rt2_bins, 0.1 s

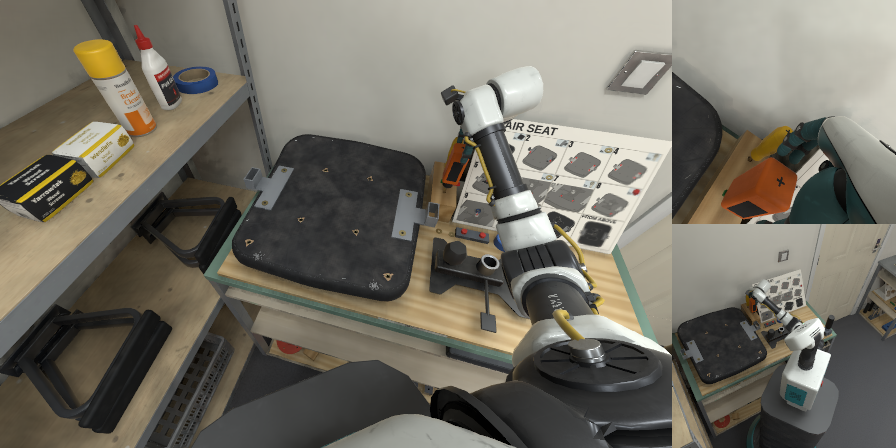R 522 -539 239, 1 0 -100, 82 -58 1, 66, tips 15 6 124, 24 88 126, 6 88 125, -10 40 66, -21 39 60. Base. Head -20 50. Camera 73 -32 677, 59 -22 -78, -34 -94 0

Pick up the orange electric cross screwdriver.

0 128 128 126 128 128 128 79 128 128 128 128 128 128 128 128 128 128 128 128 128 128 128 128 128 128 128 128
